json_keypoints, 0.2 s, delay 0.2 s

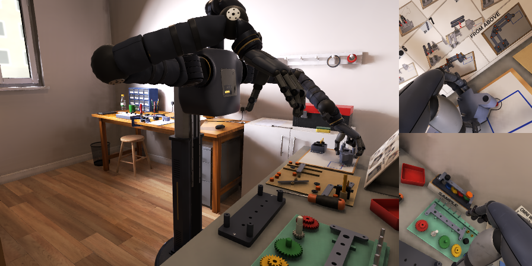R 448 -377 314, 0 0 -100, 100 0 0, 96, tips 15 -12 123, 21 106 124, 4 106 125, -13 107 122, -28 104 102. L 563 282 55, 1 1 -100, -100 2 -1, 55, tips 16 -11 124, 24 -80 126, 6 -80 126, -10 -42 56, -22 -42 51. Base. Camera 646 -942 388, -57 79 -22, 81 59 0
{"right": {"points": [447.8, -376.6, 434.1, 389.7, -376.5, 314.1, 505.7, -376.5, 314.1], "thumb": [15.0, -12.0, 123.1], "index": [21.1, 105.7, 124.2], "middle": [4.0, 106.2, 125.3], "ring": [-12.5, 106.7, 121.6], "little": [-28.1, 104.4, 102.2]}, "left": {"points": [561.3, 281.6, 175.4, 525.4, 283.1, 55.0, 600.0, 281.8, 55.9], "thumb": [15.5, -10.7, 124.2], "index": [23.6, -80.2, 125.6], "middle": [6.0, -80.3, 125.6], "ring": [-10.3, -42.5, 55.8], "little": [-22.1, -41.8, 50.9]}, "base": [0.0, 0.0, 0.000]}

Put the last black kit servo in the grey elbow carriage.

{"right": {"points": [447.6, -376.6, 434.2, 389.5, -376.5, 314.2, 505.5, -376.5, 314.2], "thumb": [14.9, -11.9, 123.1]}, "left": {"points": [560.7, 278.5, 197.0, 520.9, 280.1, 76.5, 603.5, 278.7, 77.5], "thumb": [15.5, -7.3, 124.2], "index": [23.6, -85.1, 125.5], "middle": [6.0, -85.3, 125.6], "ring": [-10.2, -39.9, 64.9], "little": [-20.7, -38.7, 59.5]}}
